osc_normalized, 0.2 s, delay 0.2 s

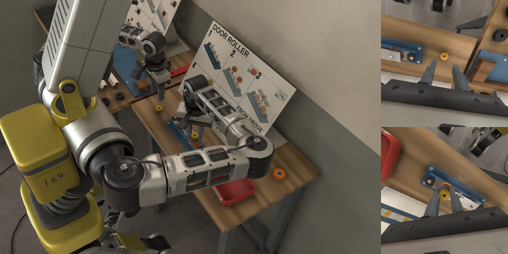R 376 -16 66, 0 1 -100, -68 74 1, 24. L 366 202 87, 0 0 -100, 3 100 0, 38. Base. Camera -83 -646 970, 38 55 -74, 83 -56 1

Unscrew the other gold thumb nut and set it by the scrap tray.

[0.002, 0.005, 0.012, 0.000, 0.000, 0.000, 0.65, 0.000, 0.000, 0.000, 0.000, 0.000, 0.000, 0.30, 0.000, 0.000, 0.000]
